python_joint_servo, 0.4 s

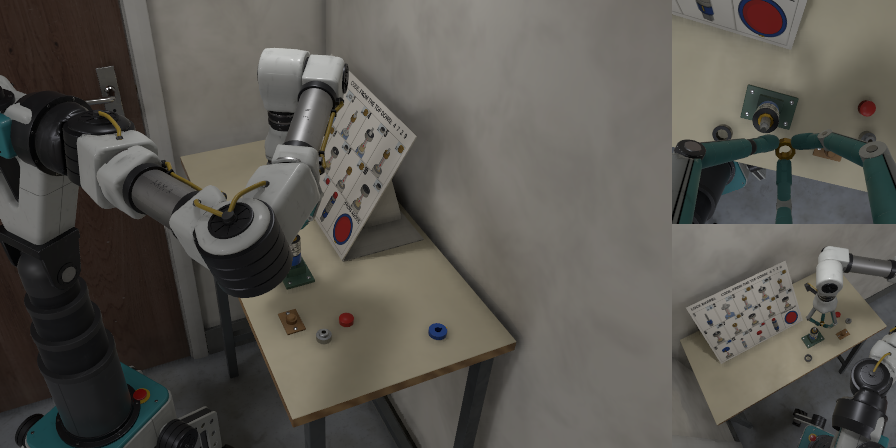R joints 84 111 -64 129 -78 102 -19, 247 -430 147, -3 -2 -100, -77 -63 3, 15, tips 0 -12 199, 12 8 199, -13 8 199. Torso joints 301. Base. Camera -523 -985 875, 68 40 -61, 51 -86 0
arm.servo_j([1.462, 1.929, -1.114, 2.254, -1.359, 1.781, -0.328])
arm.gripper.move(0.015)
arm.move_thumb(0.000, -0.012, 0.199)
arm.move_index(0.012, 0.008, 0.199)
arm.move_middle(-0.013, 0.008, 0.199)
torso.move(0.301)
base.move(0.000, 0.000, 0.000)

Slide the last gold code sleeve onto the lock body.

arm.servo_j([1.451, 1.845, -1.106, 2.247, -1.372, 1.784, -0.575])
arm.gripper.move(0.000)
arm.move_thumb(0.000, -0.004, 0.196)
arm.move_index(-0.005, 0.001, 0.193)
arm.move_middle(0.004, 0.000, 0.193)
